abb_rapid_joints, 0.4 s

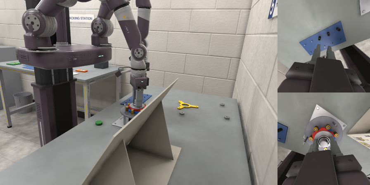R joints -28 42 29 84 0 25 -20, 428 7 103, 0 0 -100, 75 -66 0, 41. L joints 16 20 42 119 4 -1 -49, 290 254 119, -1 0 -100, -49 -87 1, 24. Torso joints 798. Base. Camera 842 -679 409, -49 82 -31, 85 52 4
T_ROB_R: MoveAbsJ [-28.1,42.0,28.9,84.0,-0.1,24.7,-20.1], vmax, fine, tool0;
T_ROB_R: g_MoveTo 40.8;
T_ROB_L: MoveAbsJ [15.6,19.5,42.5,119.1,4.2,-0.6,-49.1], vmax, fine, tool0;
T_ROB_L: g_MoveTo 23.6;
Set_torso [797.6];
Set_base [0.0,0.0,0.0];

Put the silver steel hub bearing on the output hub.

T_ROB_R: MoveAbsJ [-28.1,42.1,28.8,83.9,-0.2,24.9,-20.1], vmax, fine, tool0;
T_ROB_R: g_MoveTo 55.8;
